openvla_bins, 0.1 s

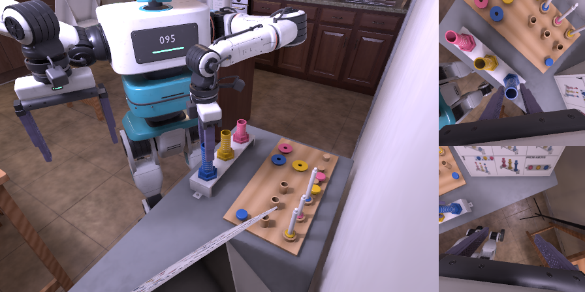R -308 -1 611, 0 78 62, -89 29 -36, 128. L -35 13 767, 1 78 62, 31 59 -75, 45. Base. Camera 626, 0 -78 -62

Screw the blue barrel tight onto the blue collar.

128 128 128 128 128 128 255 128 128 128 128 127 127 89 128 128 128
